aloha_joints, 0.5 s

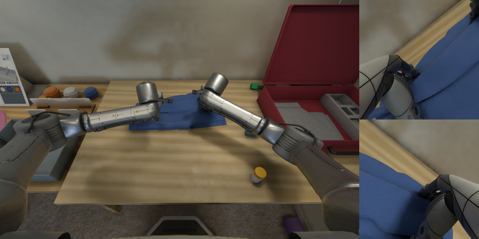R joints 45 30 -51 90 22 -74 58, 735 -133 817, 0 0 -100, 100 0 0, 99, tips 10 -5 133, 25 110 136, 7 111 135, -11 112 131. L joints 52 38 -69 102 25 -74 77, 681 106 817, 0 0 -100, -100 0 0, 104, tips 9 9 133, 25 -111 135, 7 -112 135, -11 -113 131. Torso joints 710. Base. Head 0 50. Camera 132 0 1403, 63 0 -77, 0 -100 0
[0.902, 0.669, -1.197, 1.774, 0.443, -1.294, 1.347, 1.00, 0.009, 0.009, 0.133, 0.025, -0.111, 0.135, 0.007, -0.112, 0.135, -0.011, -0.113, 0.131, 0.787, 0.521, -0.882, 1.565, 0.391, -1.293, 1.005, 0.95, 0.010, -0.005, 0.133, 0.025, 0.110, 0.136, 0.007, 0.111, 0.135, -0.011, 0.112, 0.131, 0.710, 0.000, 0.000, 0.000, 0.000, 0.881]

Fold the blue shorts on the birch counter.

[0.900, 0.670, -1.198, 1.777, 0.452, -1.299, 1.347, 0.95, 0.009, 0.006, 0.133, 0.025, -0.113, 0.134, 0.006, -0.109, 0.136, -0.011, -0.112, 0.131, 0.781, 0.523, -0.882, 1.571, 0.392, -1.298, 1.007, 0.96, 0.009, -0.005, 0.133, 0.024, 0.113, 0.135, 0.007, 0.109, 0.135, -0.011, 0.112, 0.131, 0.709, 0.000, 0.000, 0.000, 0.000, 0.881]
